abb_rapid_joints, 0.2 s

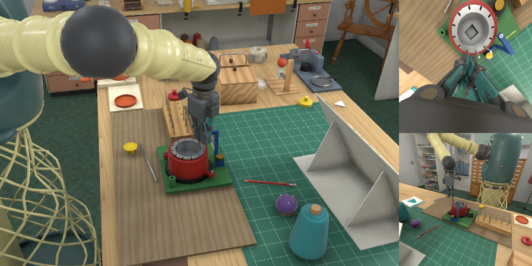R joints 130 60 30 120 -84 -60 118, 605 -372 199, 0 1 -100, 94 35 0, 2. Torso joints 844. Base. Camera 218 -1276 919, 31 75 -58, 92 -38 0
MoveAbsJ [130.0,60.1,30.2,120.3,-84.0,-60.5,117.7], vmax, fine, tool0;
g_MoveTo 1.8;
Set_torso [843.6];
Set_base [0.0,0.0,0.0];

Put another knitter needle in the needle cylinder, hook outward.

MoveAbsJ [129.5,59.9,30.0,120.2,-84.4,-59.9,117.9], vmax, fine, tool0;
g_MoveTo 0.0;
